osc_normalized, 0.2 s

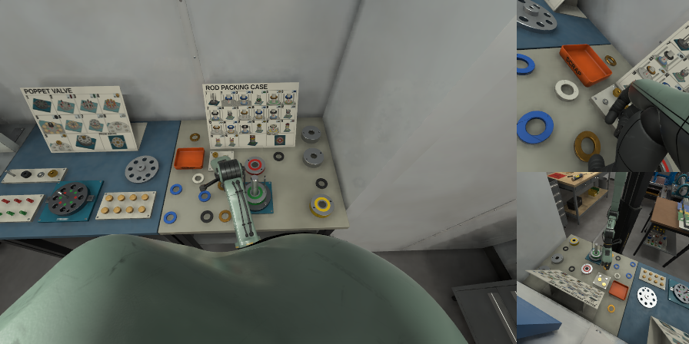R 395 435 55, -1 -1 -100, 54 84 -1, 33, tips 20 20 134, 21 92 134, 8 52 89, -13 48 80. Base. Head 34 58. Camera 87 40 880, 44 30 -85, 56 -83 0

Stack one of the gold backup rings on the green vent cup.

[-0.004, 0.026, -0.103, 0.003, 0.001, -0.021, 0.40, -0.003, -0.004, 0.007, -0.002, 0.007, 0.009, 0.000, 0.000, 0.000, 0.000, 0.000, 0.000, 0.000, 0.000, 0.000, 0.000, 0.000]
